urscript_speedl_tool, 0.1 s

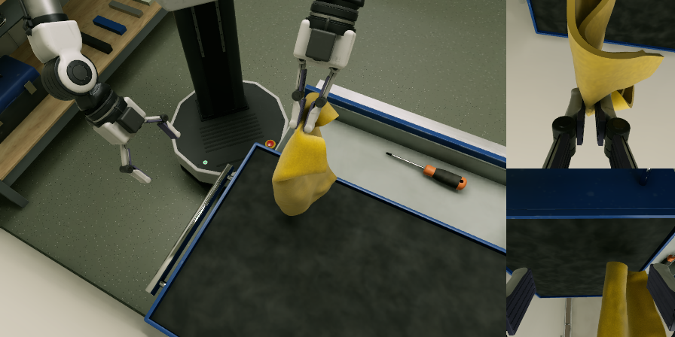R -211 649 383, 51 83 -24, 43 0 90, 96. L 50 477 342, -26 74 -62, 93 2 -37, 8. Camera 1766, -5 88 48, 100 5 0

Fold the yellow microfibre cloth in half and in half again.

speedl(in_tool([0.003, 0.000, -0.003, 0.00, 0.00, 0.00]), a=5) # right
rq_move(0) # right
speedl(in_tool([-0.035, -0.036, -0.045, 0.00, 0.00, 0.00]), a=5) # left
rq_move(242) # left
